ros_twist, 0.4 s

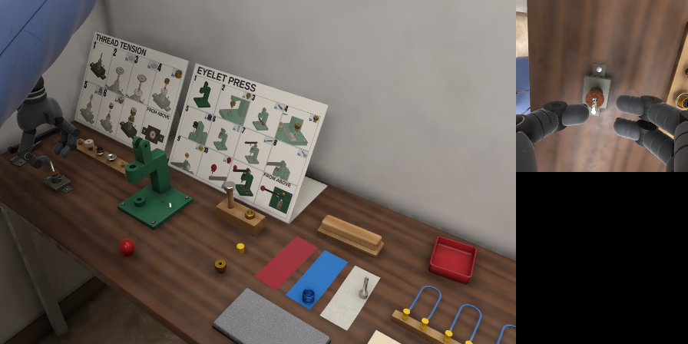R 548 307 81, 0 0 -100, 99 10 0, 29, tips 0 -27 158, 15 25 160, -15 25 160. Base. Camera 103 -750 763, 63 51 -58, 63 -78 0

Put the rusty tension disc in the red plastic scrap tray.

twist: {linear: {x: -0.021, y: 0.000, z: -0.038}, angular: {x: 0.00, y: 0.00, z: 0.07}}
gripper: {position: 0.029}
thumb: {thumb_x: 0.000, thumb_y: 0.000, thumb_z: 0.000}
index: {index_x: 0.000, index_y: 0.000, index_z: 0.000}
middle: {middle_x: 0.000, middle_y: 0.000, middle_z: 0.000}
cmd_vel: {linear: {x: 0.000, y: 0.000}, angular: {z: 0.000}}
